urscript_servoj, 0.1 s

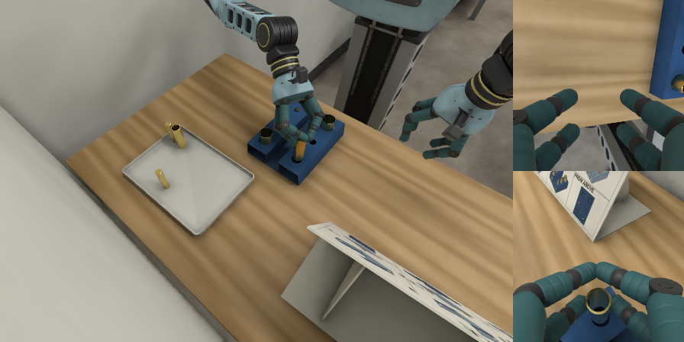R joints 53 35 -70 115 -134 49 -71, 479 55 130, 42 66 -62, 85 -53 0, 0, tips 18 -7 127, 19 4 127, -19 17 130, -19 -17 131. L joints 75 84 -74 130 -80 81 -45, 361 252 157, 0 -26 -97, -1 -97 26, 36, tips 19 27 132, 19 -26 131, -19 -26 131, -19 26 132. Torso joints 680. Base. Camera 840 243 594, -41 -38 -83, -63 77 -3
servoj([0.9208, 0.6122, -1.2175, 2.0071, -2.3322, 0.8606, -1.2437]) # right
rq_move(255) # right
set_thumb([0.018, -0.007, 0.127]) # right
set_index([0.019, 0.004, 0.127]) # right
set_middle([-0.019, 0.017, 0.130]) # right
set_ring([-0.019, -0.017, 0.131]) # right
servoj([1.3041, 1.4664, -1.2853, 2.2683, -1.3971, 1.4161, -0.7912]) # left
rq_move(172) # left
set_thumb([0.019, 0.027, 0.132]) # left
set_index([0.019, -0.026, 0.131]) # left
set_middle([-0.019, -0.026, 0.131]) # left
set_ring([-0.019, 0.026, 0.132]) # left
set_torso([0.680])
set_base([0.000, 0.000, 0.0000])

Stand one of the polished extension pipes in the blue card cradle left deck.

servoj([0.9132, 0.6139, -1.2225, 1.9955, -2.3352, 0.8458, -1.2523]) # right
set_thumb([0.018, -0.002, 0.125]) # right
set_index([0.019, -0.006, 0.121]) # right
set_middle([-0.019, -0.005, 0.120]) # right
set_ring([-0.019, 0.005, 0.121]) # right
set_base([0.000, 0.000, -0.0001])
